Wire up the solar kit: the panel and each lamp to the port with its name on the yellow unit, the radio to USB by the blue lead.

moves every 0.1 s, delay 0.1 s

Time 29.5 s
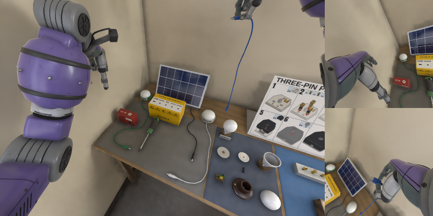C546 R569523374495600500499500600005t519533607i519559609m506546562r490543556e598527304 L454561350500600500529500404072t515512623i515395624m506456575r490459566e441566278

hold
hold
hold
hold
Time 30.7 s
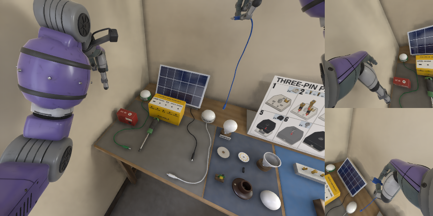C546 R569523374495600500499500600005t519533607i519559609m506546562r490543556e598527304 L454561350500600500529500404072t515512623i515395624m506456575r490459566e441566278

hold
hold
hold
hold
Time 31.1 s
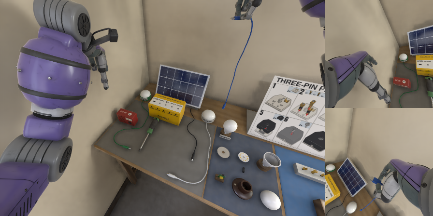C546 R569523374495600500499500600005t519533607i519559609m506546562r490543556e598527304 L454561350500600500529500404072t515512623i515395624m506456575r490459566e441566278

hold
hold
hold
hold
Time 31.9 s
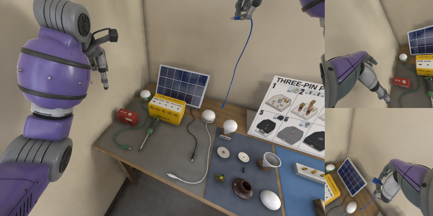C546 R569523374495600500499500600005t519533607i519559609m506546562r490543556e598527304 L454561350500600500529500404072t515512623i515395624m506456575r490459566e441566278

hold
hold
hold
hold
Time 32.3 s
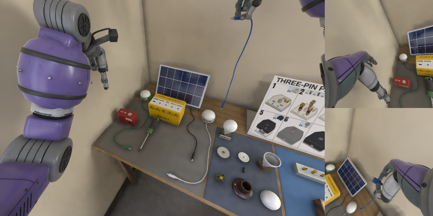C546 R569523374495600500499500600005t519533607i519559609m506546562r490543556e598527304 L454561350500600500529500404072t515512623i515395624m506456575r490459566e441566278

hold
hold
hold
hold
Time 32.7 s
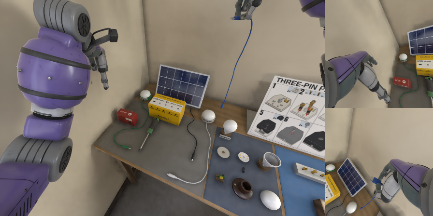C546 R569523374495600500499500600005t519533607i519559609m506546562r490543556e598527304 L454561350500600500529500404072t515512623i515395624m506456575r490459566e441566278

hold
hold
hold
hold
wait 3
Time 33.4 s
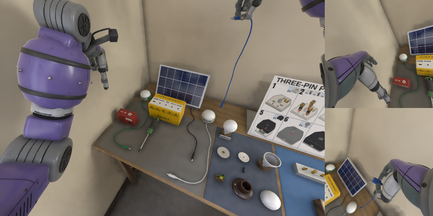C546 R569523374495600500499500600005t519533607i519559609m506546562r490543556e598527304 L454561350500600500529500404072t515512623i515395624m506456575r490459566e441566278

hold
hold
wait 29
R494500496500499500500 L499509497500503499500t500499500i500505501e492506494
R488499491500498500500 L498520494500507499500t500494502i500512502e483512487
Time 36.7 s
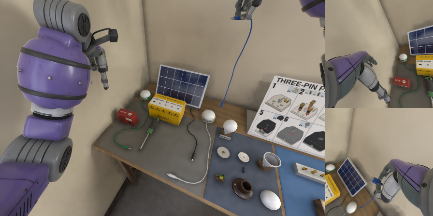C546 R569523374495600500499500600005t519533607i519559609m506546562r490543556e598528304 L454561350500600500528500404072t515512623i515395624m506456575r490459566e439566277

R481499484500496500500 L496527492500509499500t500489501i500517497e475514481
R475498478500495500500e506498496 L495528491501511498500t500486501i500514494e470512479
R469499472500494500500e510492492 L496529491500512497500t500488498i500512487e472511478
R463500467500493501500t500508496i502490494e509491493 L497529491500513497500t500491493i501511485e480514478
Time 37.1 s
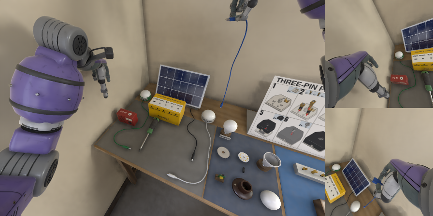C546 R560523367495600500493500600005t519533607i519559609m506546562r490543556e600527302 L453572346502600501515500401049t515499625i515414620m506456575r490459566e428572269

R459501464499492501500t500509495i502488493e506491495 L498529491500513498500t500490486i501510489
R457503463499492500500t500511494i502487492e502489498 L497531491500513498500t500490484i501510495
R458503463499492500500t500513493i502486491e498490501 L497529492500513497500t501489488i501510499
R457505462499492500500t501514492i504484490e495490503 L497530492500513497500t501488494i500505500
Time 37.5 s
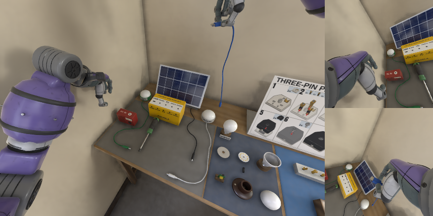C546 R543524351496600499482500598005t518533607i518559608m506546562r490543556e601523301 L452585343505600500496500400029t516486610i517428608m506456575r490459566e424578260

R458507463499493500500t501515492i503484489e492490505 L497529492500512498500t501489498i500505500
R458510463500493500500e489491507 L497529492500510498500t500495500i500501500
R459513464500492500500e487491508 L497523493500508498500t500497499i501508497m500500498r500500498
R459517465500492498500e482492511 L498518495500506499500t500502500i500501500m500501500r500501500
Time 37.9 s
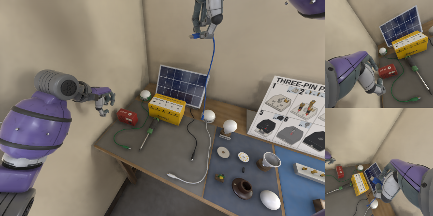C546 R526527336496600499472500596005t518533607i519559608m506546562r490543556e597519304 L451597339508600498479500402015t517475606i517433608m506456574r490459566e422582253

R460523470501492495500e477494514 L499509497t501498500m500500501
R461531477503491492500e472494515 Lt500499500i500501501m500500501r500500501
R465539490505489488500e471498515 Lt501491497i502508496m500500498r500499498
R468544501507487484500t501513493i503485491 Lt500499500i500501500m500499500r500499500
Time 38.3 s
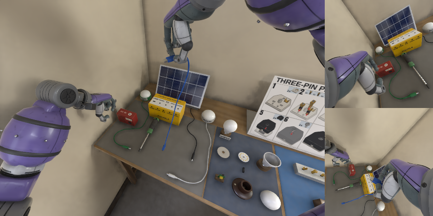C546 R512536325503600501462500593005t518533607i519559608m506546562r490543556e589517309 L451600338509600498476500403013t517474606i517435608m506457574r490460566e421583251

R474546513509486482500t500511494i502487492 Lt500499501i499497501m500500501r500500501
R479547521511486482500t500513493i503486491 Lm500500501
R484545526512487482500t501514492i504484490
R486546530514487482500t501515491i504484489
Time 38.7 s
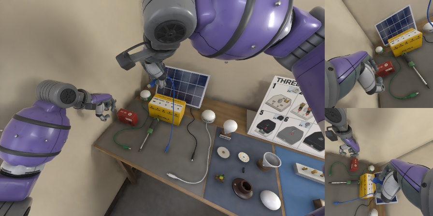C546 R500557331529594519443501582005t518533607i519559608m506546562r490543556e573523315 L451600338508600498476500403011t517471607i517435608m506457574r490460566e421583251

R488544532515487483500e481513505
R490543534516487483500
R493542535517487483500
R494542535517488485500
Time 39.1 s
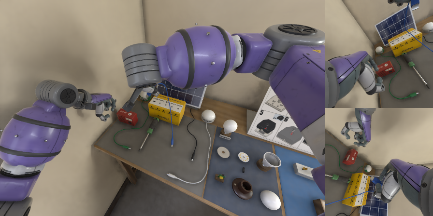C546 R496575345545577544429501571005t519533607i518559608m506546562r490543556e565529317 L451600338508600498476500403011t517471607i517435608m506457574r490460566e421583251

R496542536518487486500
R497541536518487486500
R499540536519487487500
R501538537519487488500
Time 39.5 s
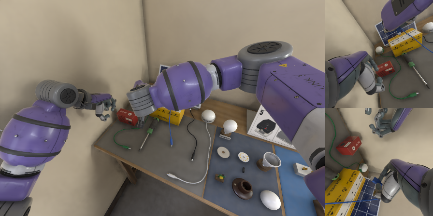C546 R494591361549553569418501557005t519533607i518559608m506546562r490543556e560538317 L451600338508600498476500403011t517471607i517435608m506457574r490460566e421583251

R502536535518488490500
R503531531517490491500
R503522522513492494500e493515497
R503514516509494496500
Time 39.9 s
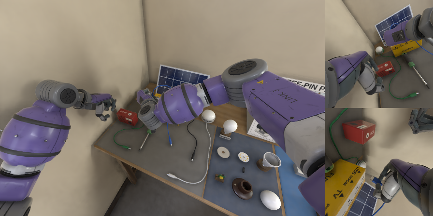C546 R494604375543527586410501544005t519533607i518559608m506546562r490543556e556547316 L451600338508600498476500403011t517471607i517435608m506457574r490460566e421583251

R502506509
R502502504t499511494i503487492
Rt499506496i502491495
R501500501
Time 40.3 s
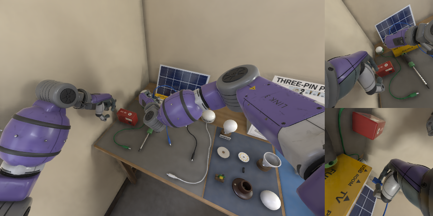C546 R494606378540521589409501540004t519533607i520559608m506546562r490543556e555548315 L451600338509600498476500403011t517471607i517435608m506457574r490460566e421583251

Rt500506497i500492495
hold
R500500500
hold
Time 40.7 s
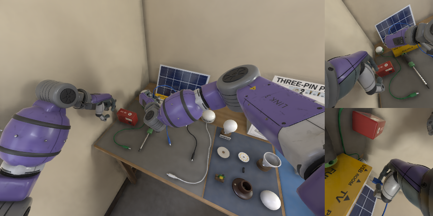C546 R494606378540521589409500541005t518533607i519559608m506546562r490543556e556548315 L451600338509600498476500403011t517471607i517435608m506457574r490460566e421583251

hold
hold
hold
hold
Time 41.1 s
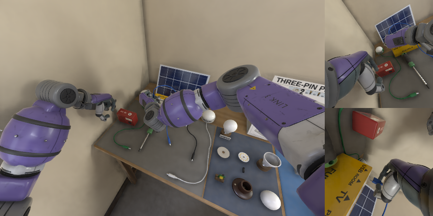C546 R494606378540521589409500541005t518533607i519559608m506546562r490543556e555548315 L451600338509600498476500403011t517471607i517435608m506457574r490460566e421583251

R501502499503498498500
R501503498505497496500
R501504498504498497500
R501503499502499499500
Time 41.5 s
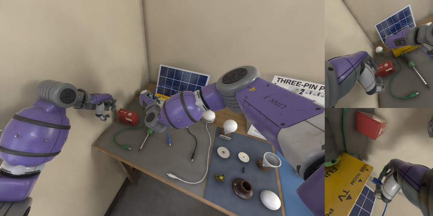C546 R494607378538517591408501539005t518533607i519559608m506546562r490543556e555549315 L451600338509600498476500403011t517471607i517435608m506457574r490460566e421583251

R500504500
R500504501
R500504500
R500504499
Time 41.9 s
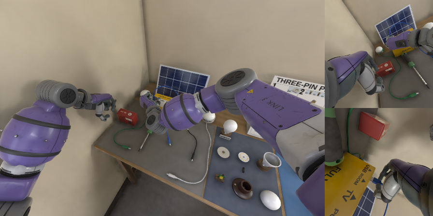C546 R495608378538515591407501538005t518533607i519559608m506546562r490543556e555550315 L451600338509600498476500403011t517471607i517435608m506457574r490460566e421583251

Ri501491495
R500502500t501508496i501489494
Rt502510495i502488493
Rt502512494i503486492
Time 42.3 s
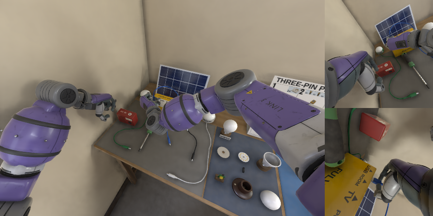C546 R494609378538515591407501538005t517533607i518559608m506546562r490543556e555551315 L451600338509600498476500403011t517471607i517435608m506457574r490460566e421583251

Rt503516491i504483489m500499501
Rt503518489i504481487
R500502500t503520488i504480486
R500503500
R500505500
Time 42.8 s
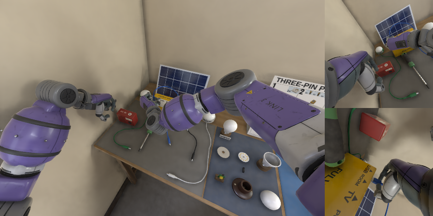C546 R494609378538515591407501538004t517533606i519559608m506545563r490543556e555551315 L451600338509600498476500403011t517471607i517435608m506457574r490460566e421583251

R501506500
R501508499
R501509499
R501509499 L500500501
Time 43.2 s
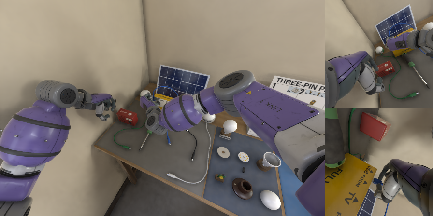C546 R494610378538515591407501538004t515533606i519559609m506545563r490543556e554552314 L451600338509600498476501403011t517471607i517435608m506457574r490460566e421583251

R501509499
R502510499
R502510499
Rt508519489i504479486
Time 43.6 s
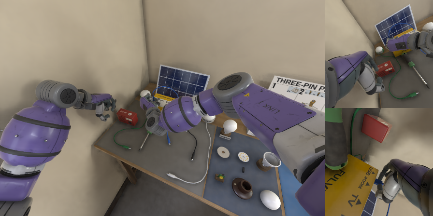C546 R494611378538515592407501538003t514534606i519559609m506545563r490543556e554553314 L451600338509600498476500403011t517471607i517435608m506457574r490460566e421583251

R501508499
hold
R501504499
R501502499
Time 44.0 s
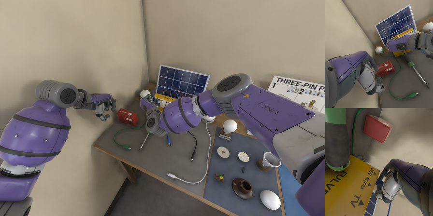C546 R494612378538515592407501538004t515533607i518559609m506545563r490543556e554553314 L451600338509600498476500403011t517471607i517435608m506457574r490460566e421583251

R501502500
hold
hold
hold
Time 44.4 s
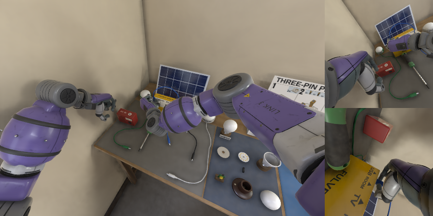C546 R494612378538515591407501538004t516533607i518559609m506545563r490543556e554553314 L451600338509600498476501403011t517471607i517435608m506457574r490460566e421583251

R500504500
R500506500
R500508500
R500510499
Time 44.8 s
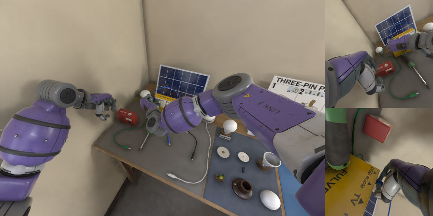C546 R494612378538514592407501538004t518533607i518558608m506545563r490543556e554553314 L451600338508600498476501403011t517471607i517435608m506457574r490460566e421583252

R499511499
R500511499e495503499
R500511499t503520489i504481487
R500511499
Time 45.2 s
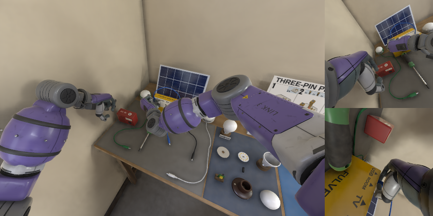C546 R494613378537514592407501538003t516533606i518558609m506545563r490543556e553554314 L451600338508600498476501403011t517471607i517435608m506457574r490460566e421583252

R500511499
hold
R500507499
R500504499
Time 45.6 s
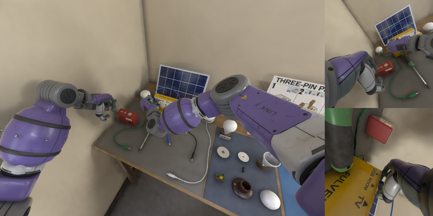C546 R494614378538514592407501538002t513534606i519558609m506545563r490543556e553554314 L451600338509600498476501403011t517471607i517435608m506457574r490460566e421583252

hold
hold
hold
R499504499t503510495i502489494
R499503499t499500500i500499500
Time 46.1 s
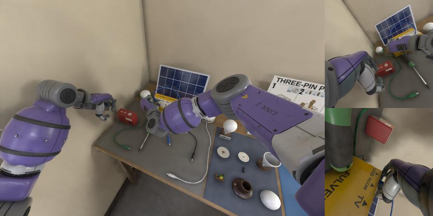C546 R495613378538515591407501538003t514534606i519558609m506545563r490543556e553554314 L451600338509600498476501403011t517471607i517435608m506457574r490460566e421583251

R500502499t500499500i500501500
R500501500t500498500i499501499
R500499500t501498499i500501499
R499497498t501497500i500502500
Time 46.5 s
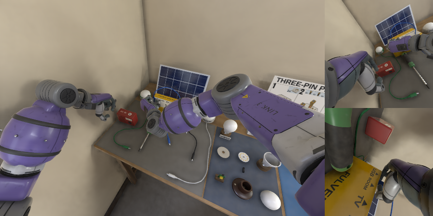C546 R495613377537515591407501538006t513531606i518560609m506545563r490543556e554553314 L451600338509600498476500403011t517471607i517435608m506457574r490460566e421583251

R497495493t501492499i499510499m500499504r500499504
R495493487499501500500t502491500m500499507r500499505
R493491477496505503500t503495500i499506499m500498507r500499505
R492489468491510505500t503501501m500500506r500499505e495496501
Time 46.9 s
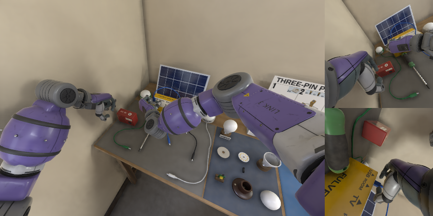C546 R493610372540518590408501540018t515523606i517570608m506543569r490542560e554552314 L451600338509600498476501403011t517471607i517435608m506457574r490460566e421583251

R496490461486516508500i500499500m500500504r500499505e494497501
R501490460484519511500m500501503r500499504e496500500
R507494461483521512500e500505499
R512495463483522514500m500500501e504507498
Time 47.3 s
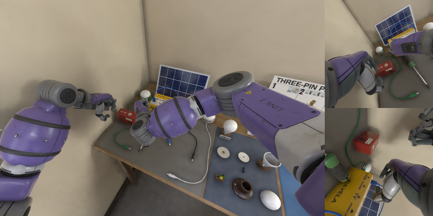C546 R494607355555543572421500561016t517525607i517569608m506544573r490541565e553552314 L451600338509600498476500403011t517471607i517435608m506457574r490460566e421583251

R516500465484522515500r500500501e508510496
R518502467485522516500e512511495
R519504468487522517500
R520504469488522518500
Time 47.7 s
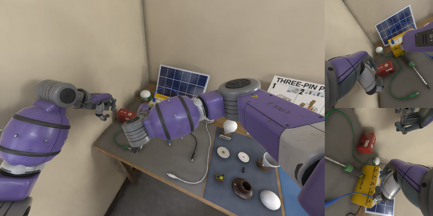C546 R501609340559569542443499582015t517526607i517569608m506543574r490541566e558557312 L451600338509600498476501403011t517471607i517435608m506457574r490460566e421583251

R521505470489522519500
R521506472491521519500
R521507471492521520500e527515487
R520507470494521520500e528514486
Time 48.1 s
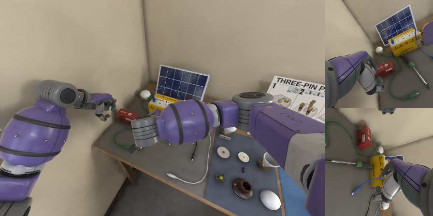C546 R508611328548586517467500594015t517526607i517569608m506543574r490541566e566562309 L451600338509600498476501403011t517471607i517435608m506457574r490460566e421583251

R519508468496521521500e529516482
R519510467497521521500e530518479
R517512467499521521500e529517476
R516514465500521521500
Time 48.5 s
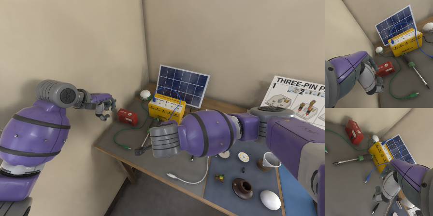C546 R516616312518598500501500600015t517526607i517569608m506543574r490541566e581570299 L451600338509600498476500403011t517471607i517435608m506457574r490460566e421583251

R514516463502521521500
R512520462503521521500
R509522462505519519500
R506523464505516516500e511518471 L502500500500501500500
